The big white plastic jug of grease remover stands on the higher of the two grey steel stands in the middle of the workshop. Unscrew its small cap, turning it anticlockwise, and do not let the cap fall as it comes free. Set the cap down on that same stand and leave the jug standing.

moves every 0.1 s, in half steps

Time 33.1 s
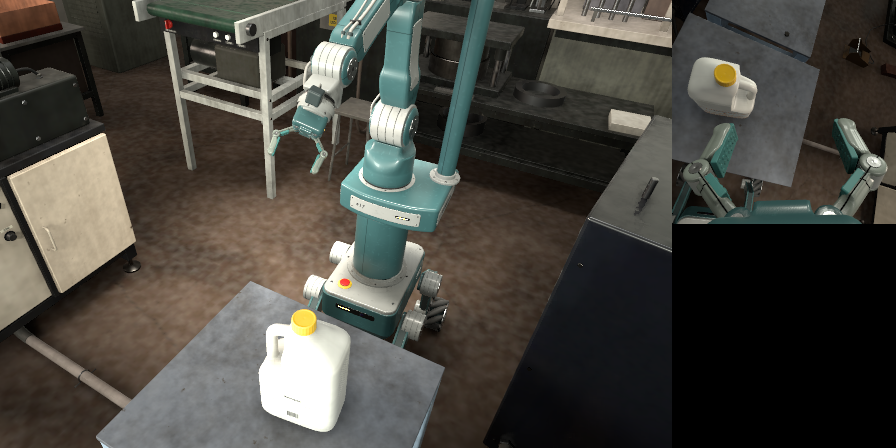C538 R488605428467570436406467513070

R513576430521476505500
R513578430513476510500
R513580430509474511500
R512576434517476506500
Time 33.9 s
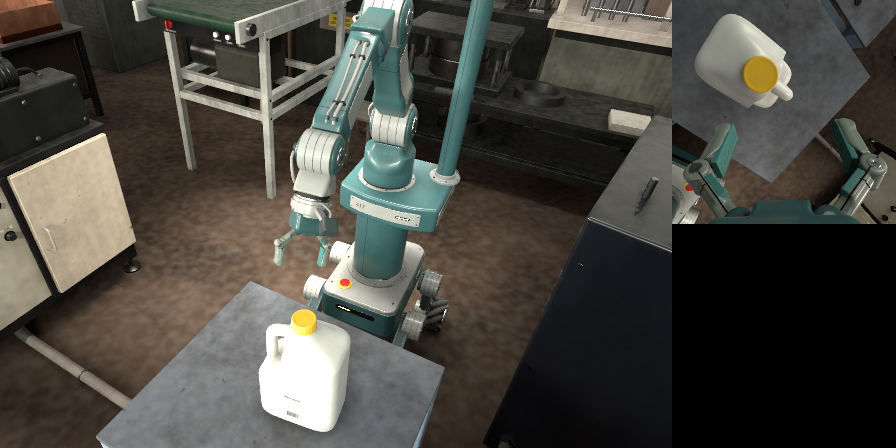C538 R493637402485591462410472468070

R506554471552484483500
R505552475548486484500
R504548481537488487500
R502538488523490493500
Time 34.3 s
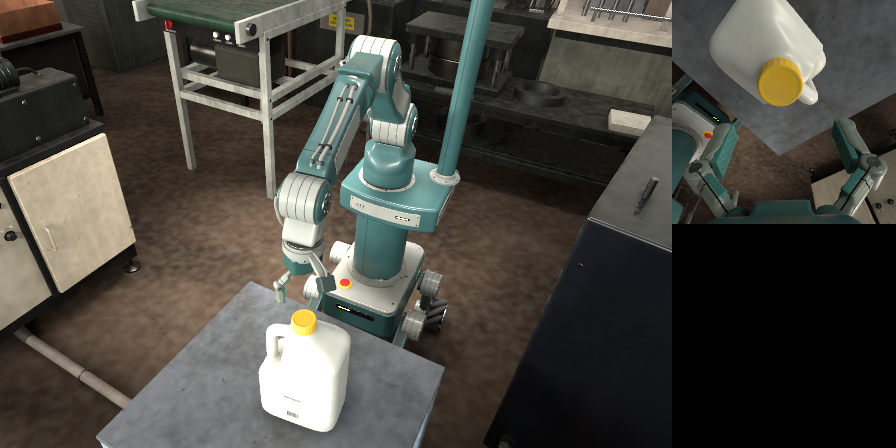C538 R494651395499600497413498451070

R503526494512494497500
R502512498
hold
R498498502
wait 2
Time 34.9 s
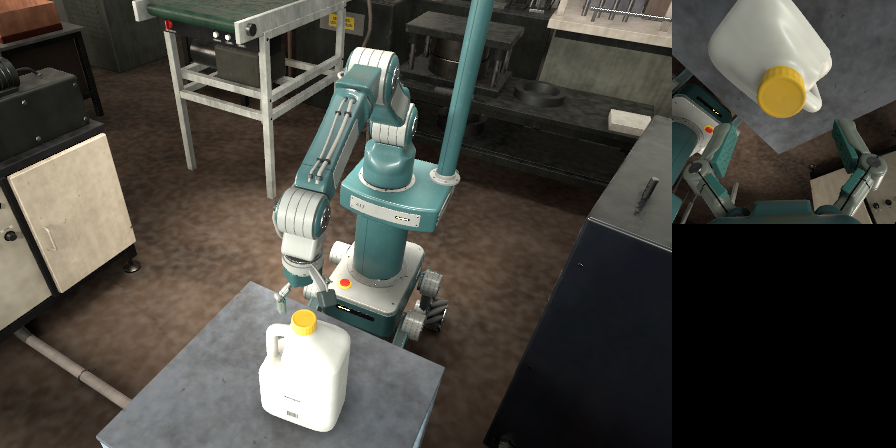C538 R494654394500600500414500449070

hold
hold
R499494504
R499492506
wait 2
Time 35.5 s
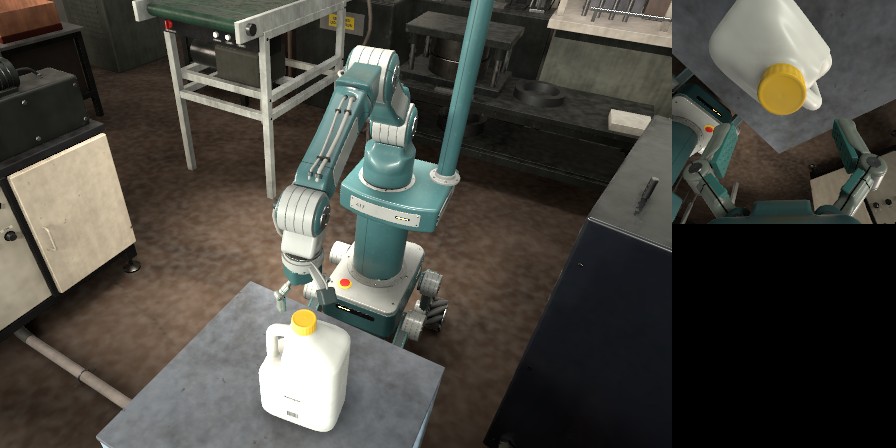C538 R494653395500600500414500449070

hold
R500508502
R502520500
R504532500
R502538502
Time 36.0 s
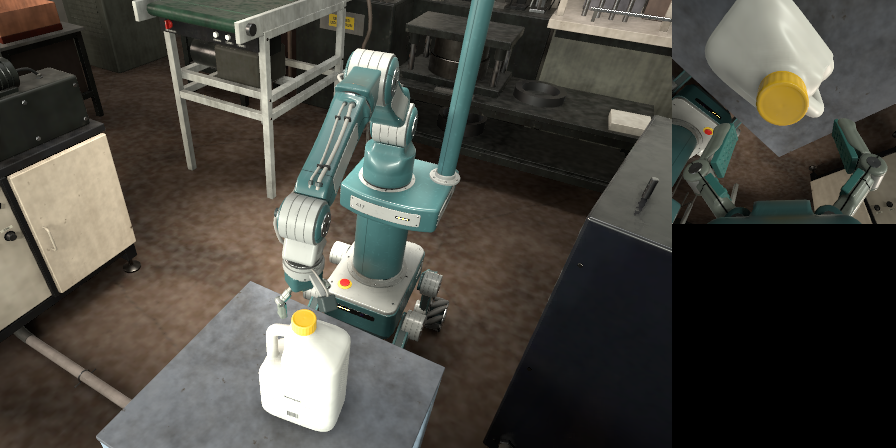C538 R495658394500600500414500449070

R500538502
R500532502
R500522502
R499510504
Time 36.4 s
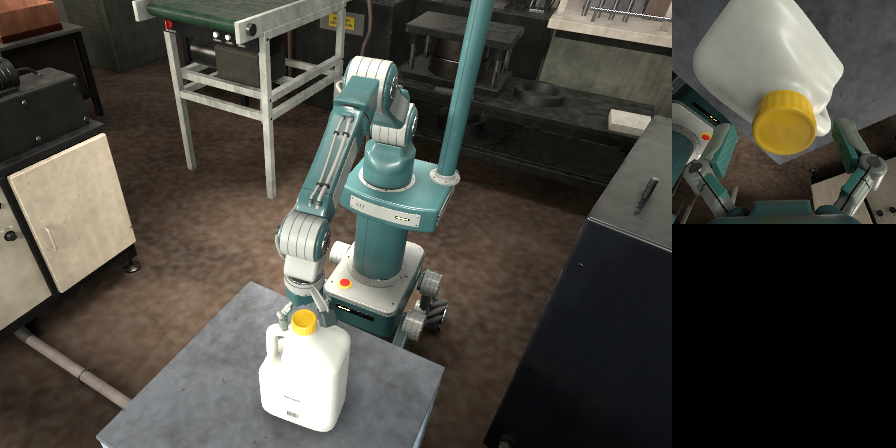C538 R495665394500600500414500449070

R499502504
hold
hold
R500498502500500500460
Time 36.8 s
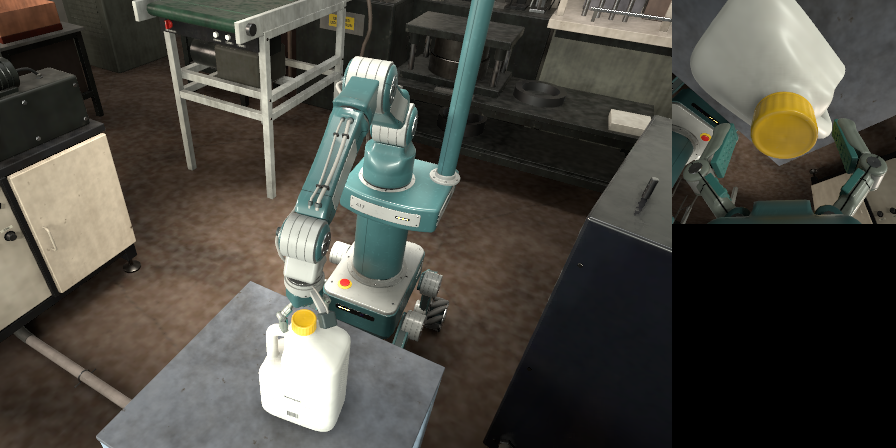C538 R495666394500600500414500449070

R500498502500500500460
R500496502500500500460
R498496502500500500460
R500498502500500500490
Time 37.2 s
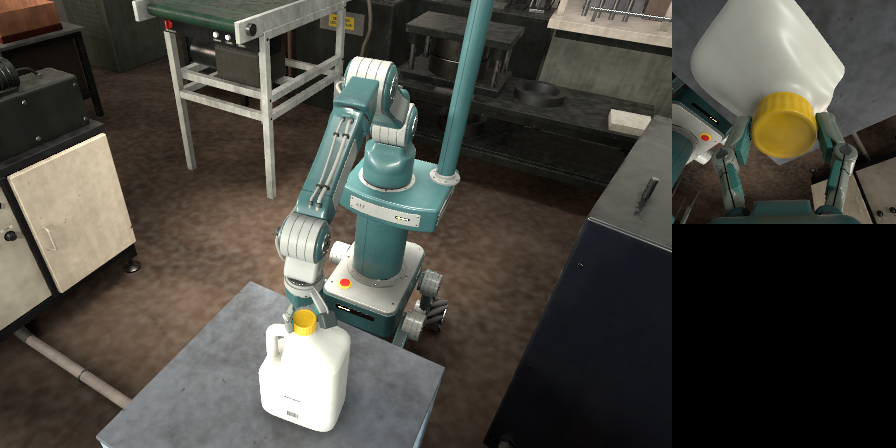C538 R495666394500600500414500449047

R500498502500500500490
R500498502500500500490
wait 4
R498500502500488498500
R498502502500472500500
R500502502500448500500
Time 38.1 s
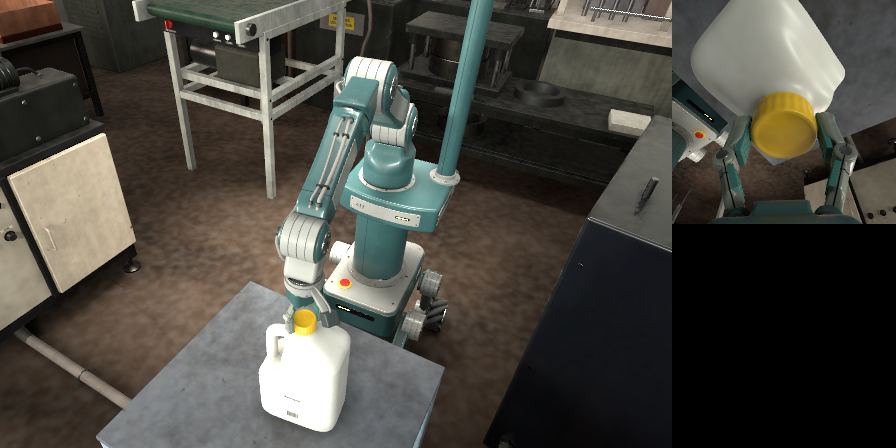C538 R495666394500600500416500445047

R500502502500424500500
R500502502500404500500
R500502502500394500500
R500500502500390500500
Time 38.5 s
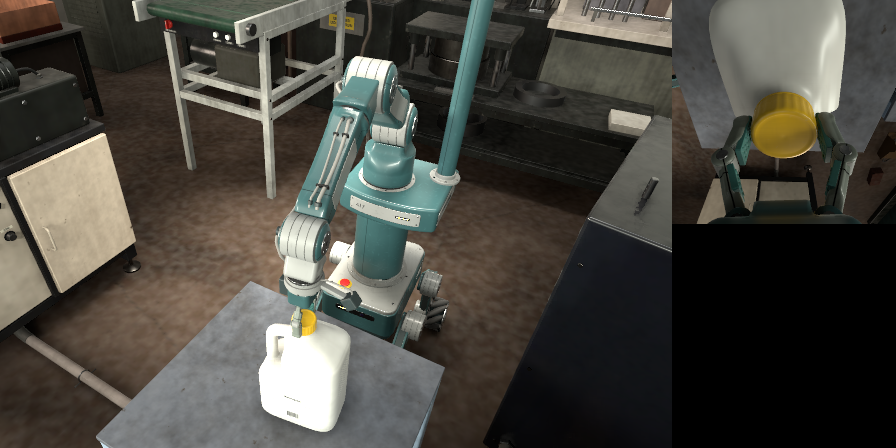C538 R495666394500600500472500404047

R500500502500390500500
R500500502500390502500
R500500502500392502500
R500498502502390502500
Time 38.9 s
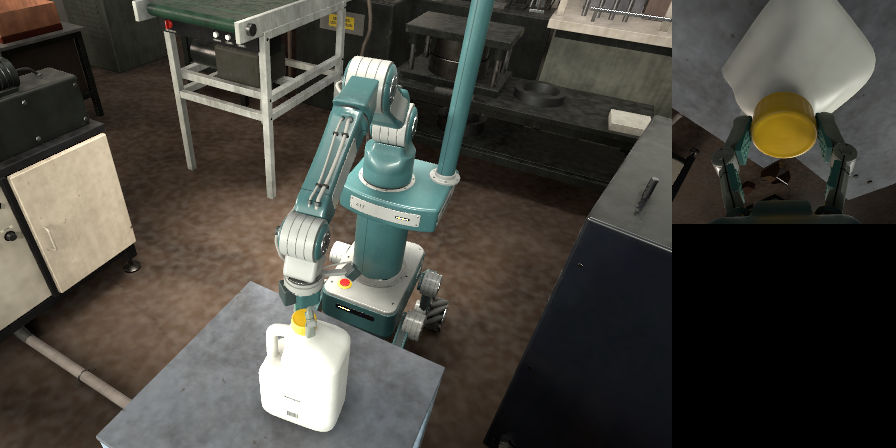C538 R495666394500600500542499409047

R500498502500390502500
R500496502500392502500
R500496502500392502500
R500494502500392502500
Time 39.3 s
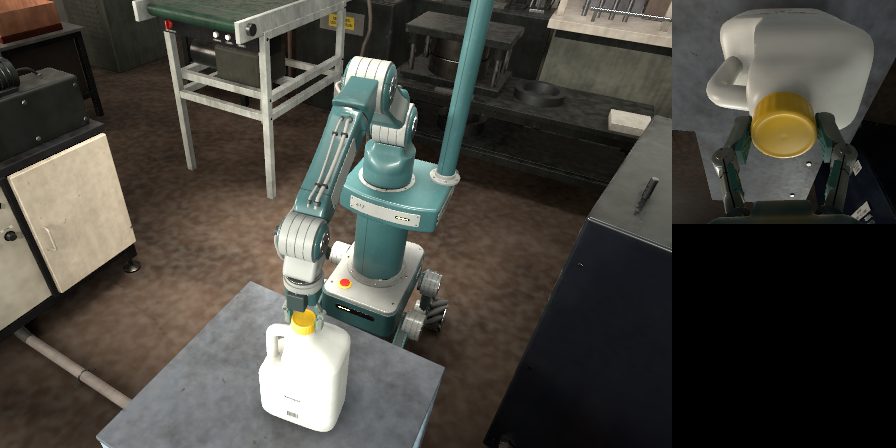C538 R495666394501600500598499480047

R500494502500392502500
R500492502500392502500
R500492502498392502500
R500490502498392502500
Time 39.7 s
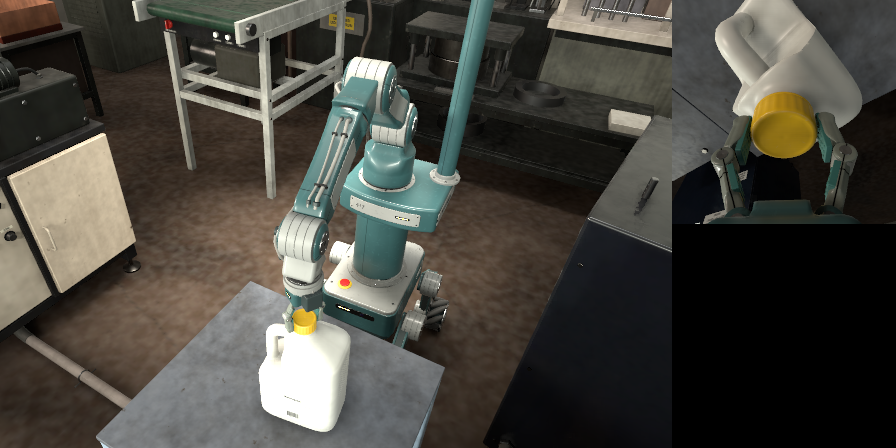C538 R495665394501600501581499559047

R500490502498392502500
R500490502498392502500
R500490502496392502500
R500490502496392502500
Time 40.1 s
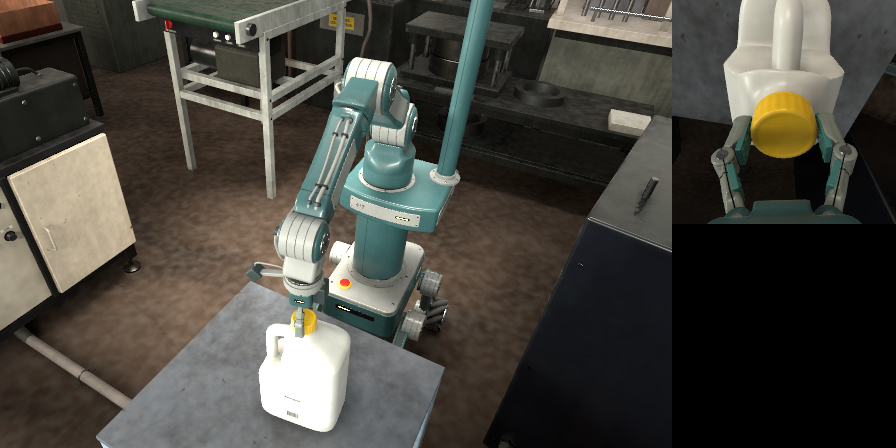C538 R495665394501600501512499599047

R500490502496392502500
R498490502498392500500
R498490502498398500500
R500490502498420500500
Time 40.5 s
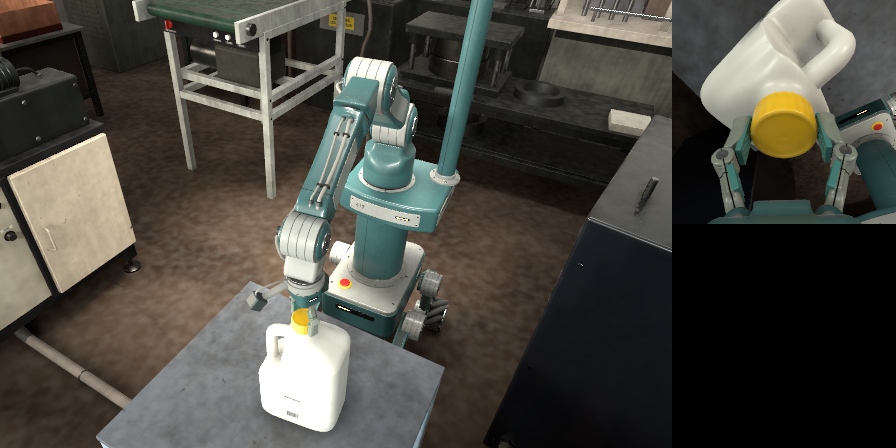C538 R495665394500600501436499577047

R500494502498446500500
R498496502500472498500
R498496502500492498500
hold
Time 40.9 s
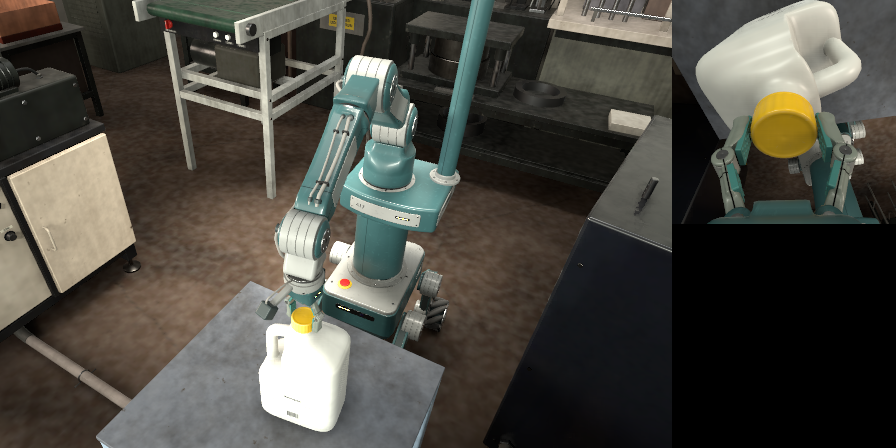C538 R495664394500600500418500558047

hold
R498488502
R498480502
R500468504
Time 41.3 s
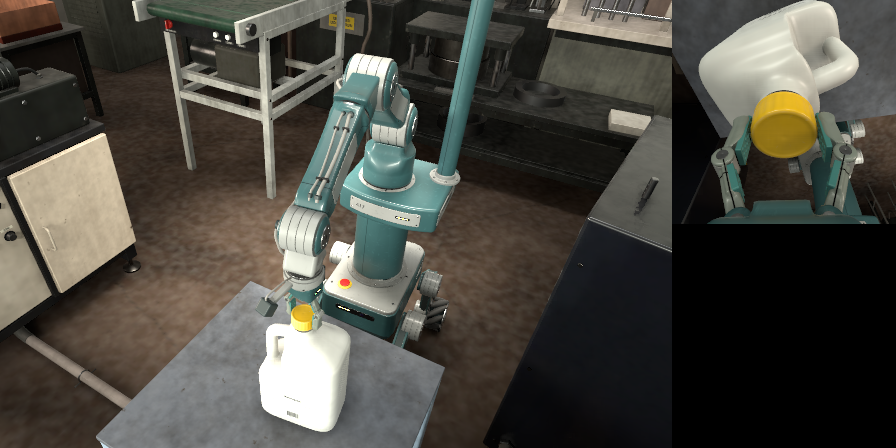C538 R495662394500600500419500558047

R497462504
R483462512500504500500
R465466526500508500500
R439474544500512500500
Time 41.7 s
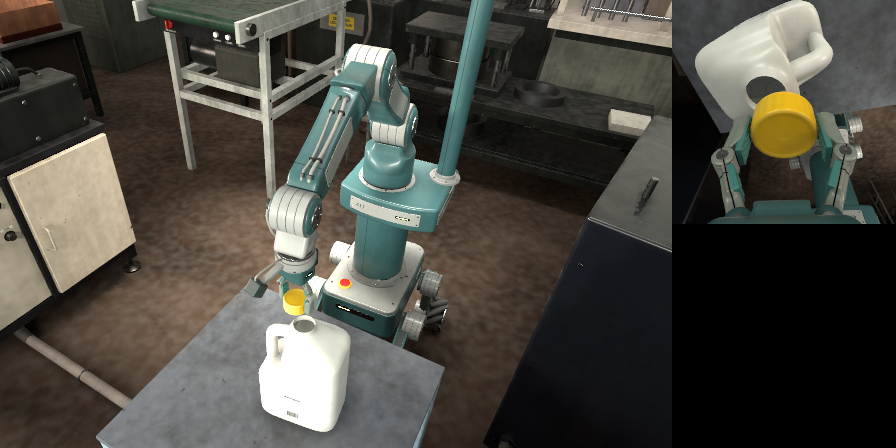C538 R491655397500600500420500560047

R416486557500518500500
R407498562500520500500
R407510564500520500500
R411526561500520500500
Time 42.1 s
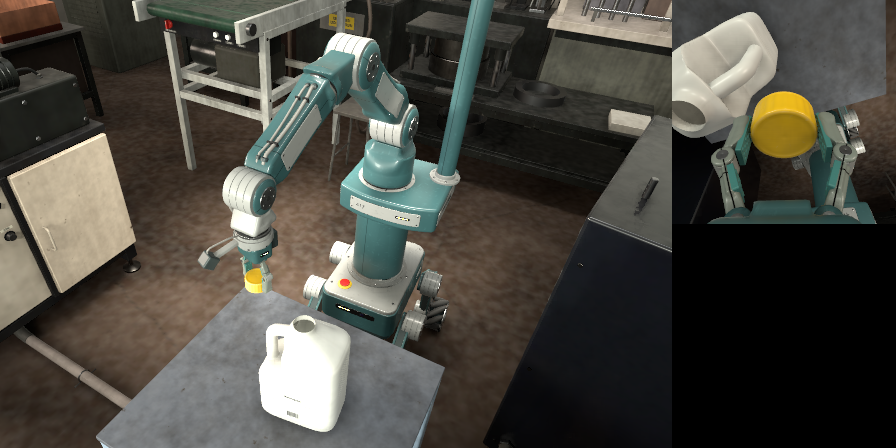C538 R472655410501600500430501571047

R417542559500518502500
R429564549500516502500
R442582539500514500500
R459598529500510500500
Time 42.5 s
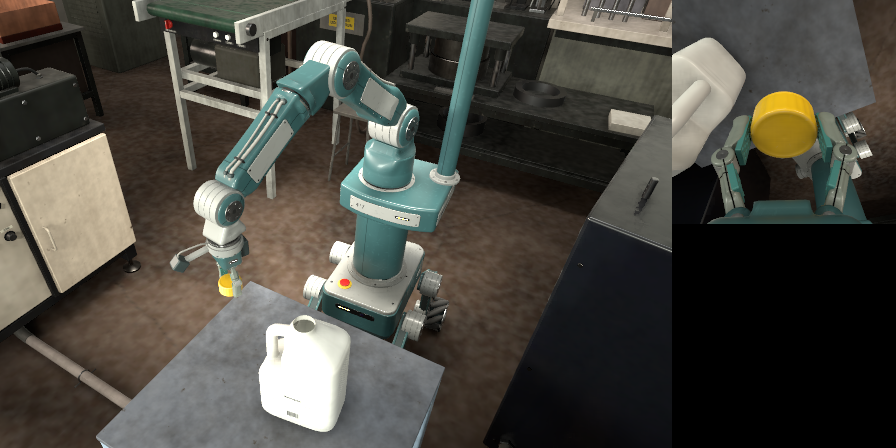C538 R455672421501600500440500580047

R472606520500506502500
R483608512
R493608507
R497612504
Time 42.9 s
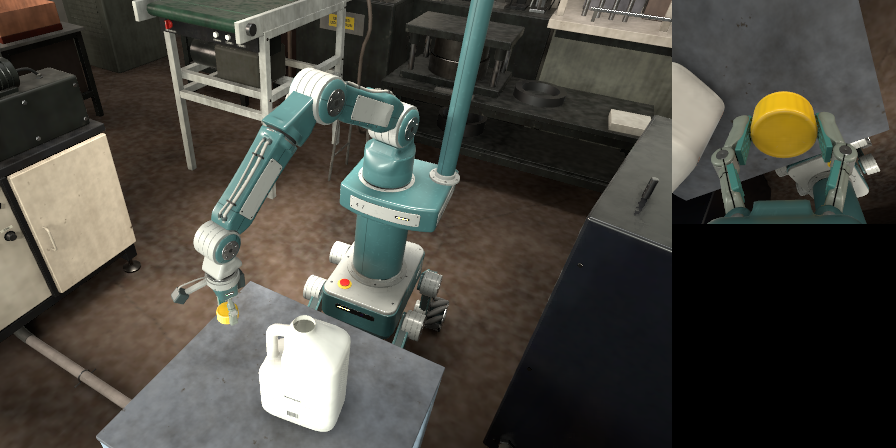C538 R451697423500600501442500581047

R498612502
R500610502498502500500
R500604502
R500578502
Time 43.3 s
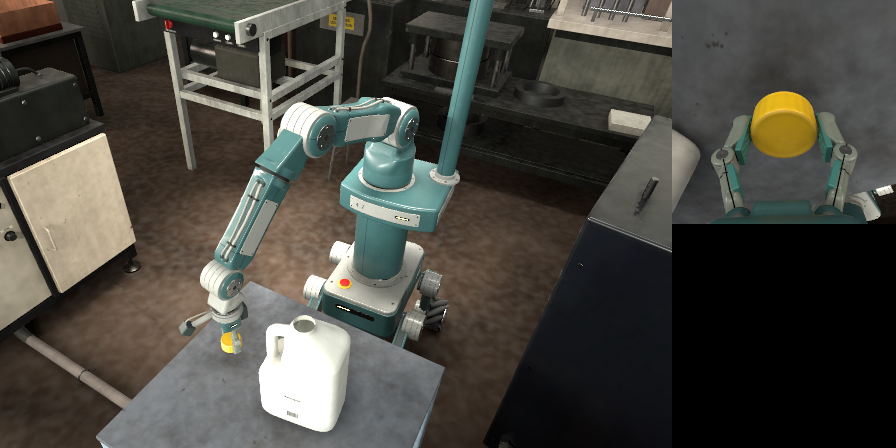C538 R451722424500600500442500582047

R500548502
R500524500
R500516500
R502510502
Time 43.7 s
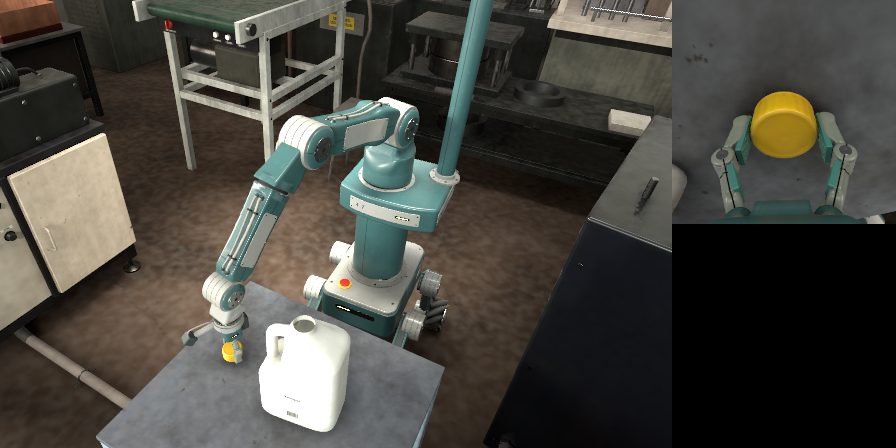C538 R451728423500600500442500582047

R502506502
hold
hold
R500500502500500500523
hold
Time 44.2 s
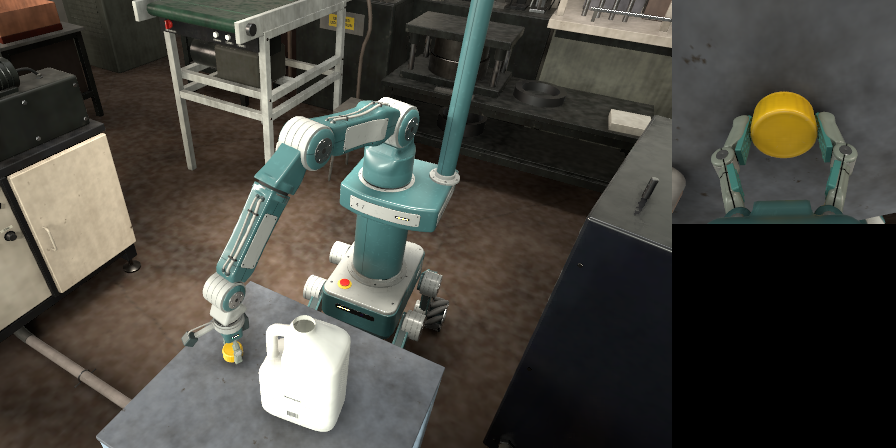C538 R451728423500600500442500582047

hold
R500496500
hold
R502492502
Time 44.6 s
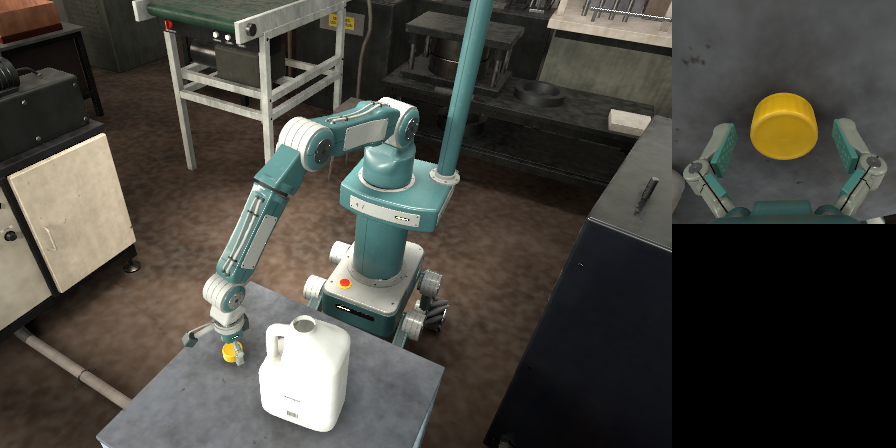C538 R451729423500600500442500582070

R502480502496500502500
R500464502493500505500
R502442504485500510500
R505424505478500517500
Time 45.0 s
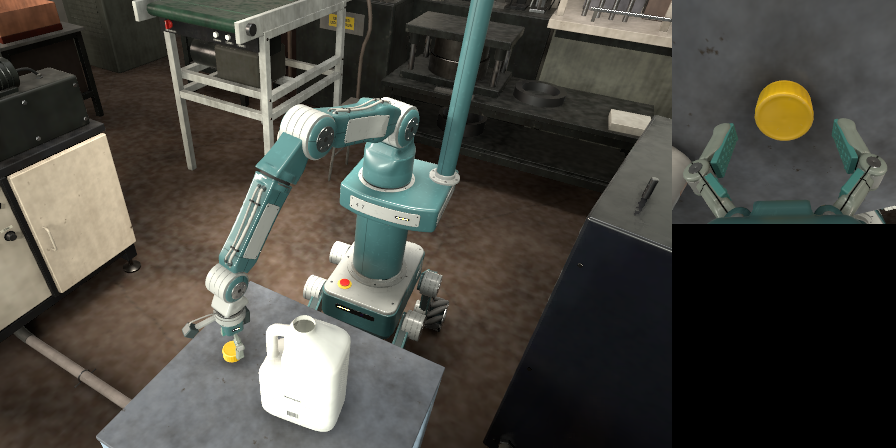C538 R451721424496600494442502582070

R507418509473500524500
R510424513471500524500
R512432515469500524500
R512438517467500526500
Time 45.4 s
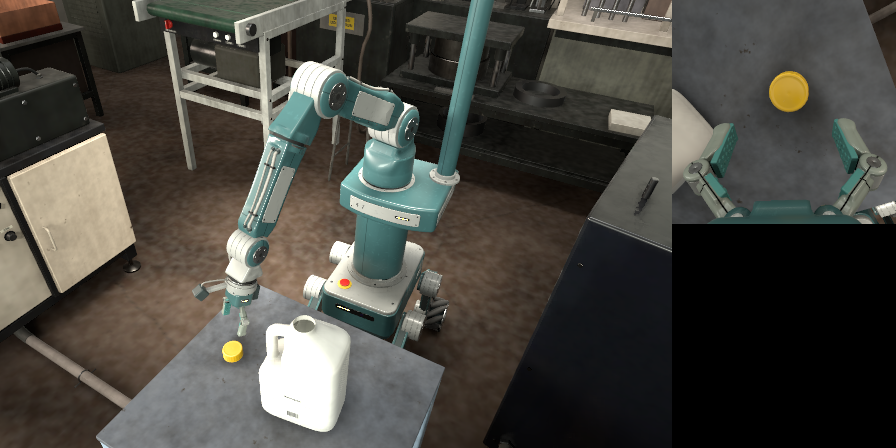C538 R453705426478594472441510580070

R514440518467500526500
R515446520469500524500
R512462515476500519500
R507476509485500512500
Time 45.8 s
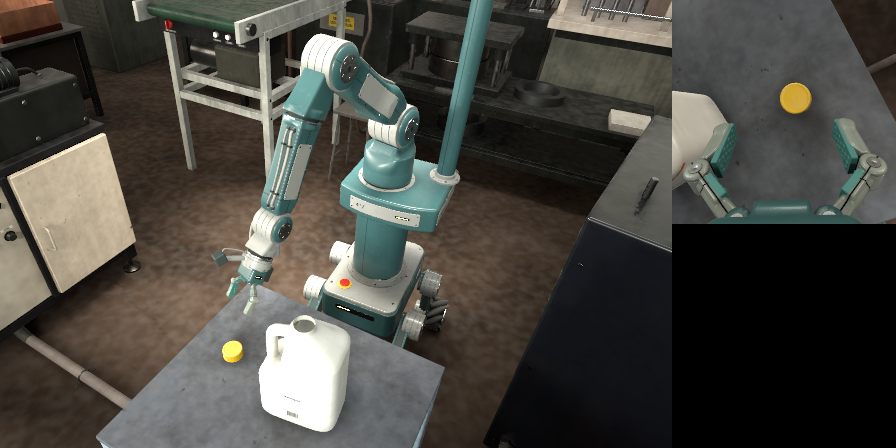C538 R456694430462580453439517577070

R503488506
hold
hold
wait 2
R502498500
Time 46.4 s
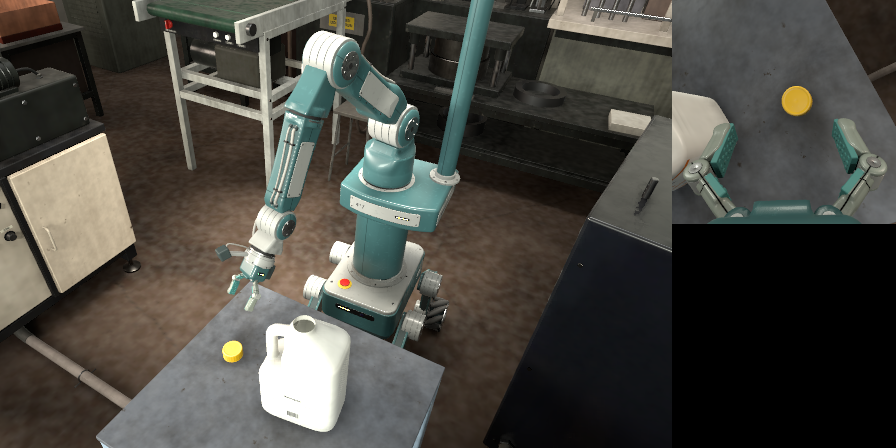C538 R457693430461578451439518577070

hold
R500498500
hold
hold
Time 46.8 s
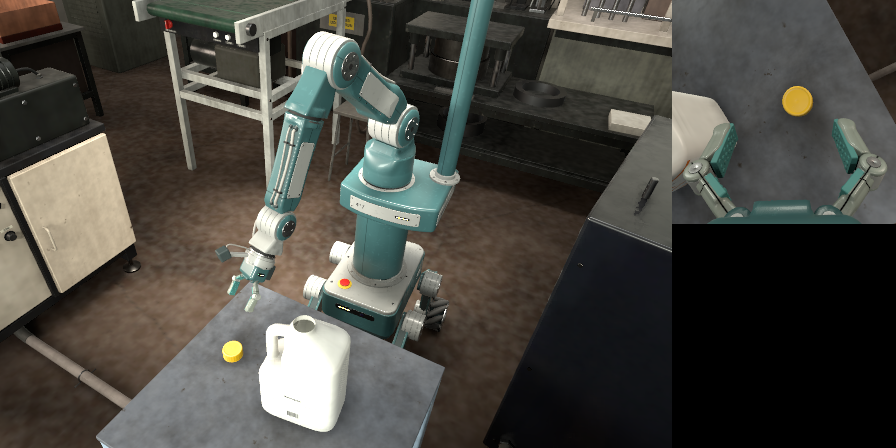C538 R457693430461578451439518577070

hold
hold
hold
hold
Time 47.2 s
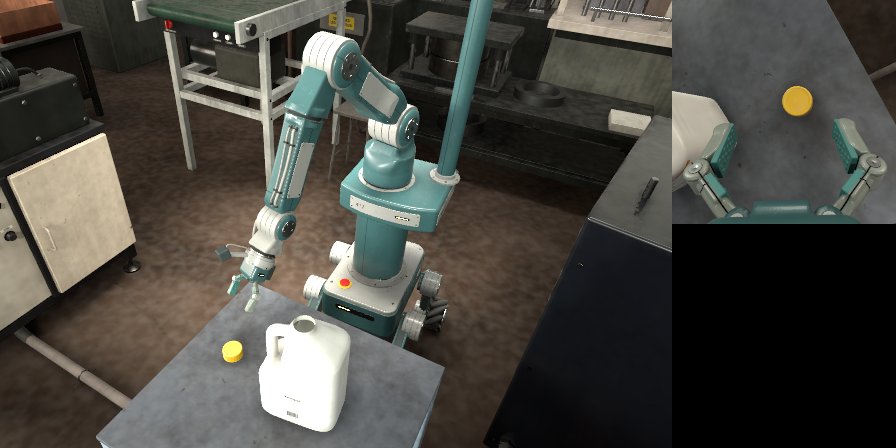C538 R457693430461578451439518577070

done
